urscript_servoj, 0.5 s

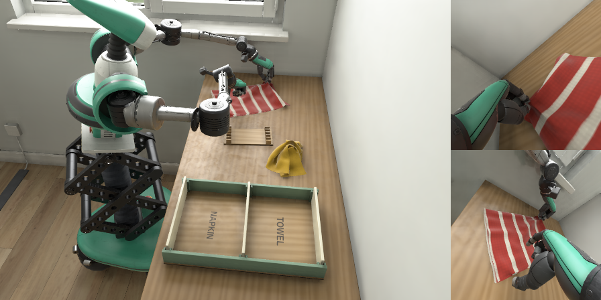R joints 104 32 -97 107 66 -51 39, 518 45 74, 4 4 -100, 70 71 5, 52, tips 15 1 124, 15 93 126, 6 44 74, -10 40 66, -21 39 59. L joints 97 36 -97 58 94 -37 -4, 743 214 33, 11 -4 -99, -91 40 -12, 0, tips 16 -50 120, 21 -58 126, 5 -46 121, -13 -49 121, -27 -51 110. Torso joints 180. Base. Camera 96 -1254 975, 22 72 -66, 96 -28 0
servoj([1.8112, 0.5664, -1.6863, 1.8664, 1.1489, -0.8826, 0.6794]) # right
rq_move(118) # right
set_thumb([0.015, 0.001, 0.124]) # right
set_index([0.015, 0.093, 0.126]) # right
set_middle([0.006, 0.044, 0.074]) # right
set_ring([-0.010, 0.040, 0.066]) # right
set_little([-0.021, 0.039, 0.059]) # right
servoj([1.6995, 0.6307, -1.6854, 1.0052, 1.6458, -0.6382, -0.0651]) # left
rq_move(255) # left
set_thumb([0.016, -0.050, 0.120]) # left
set_index([0.021, -0.058, 0.126]) # left
set_middle([0.005, -0.046, 0.121]) # left
set_ring([-0.013, -0.049, 0.121]) # left
set_little([-0.027, -0.051, 0.110]) # left
set_torso([0.180])
set_base([0.000, 0.000, 0.0000])

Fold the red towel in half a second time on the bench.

servoj([1.8107, 0.5679, -1.6866, 1.8692, 1.1416, -0.8847, 0.6862]) # right
rq_move(85) # right
set_thumb([0.015, -0.007, 0.125]) # right
set_index([0.019, 0.102, 0.126]) # right
set_middle([0.004, 0.058, 0.109]) # right
set_ring([-0.011, 0.041, 0.091]) # right
set_little([-0.020, 0.036, 0.074]) # right
set_thumb([0.020, -0.078, 0.102]) # left
set_index([0.019, -0.032, 0.114]) # left
set_middle([0.005, -0.044, 0.120]) # left
set_base([0.000, 0.000, 0.0002])
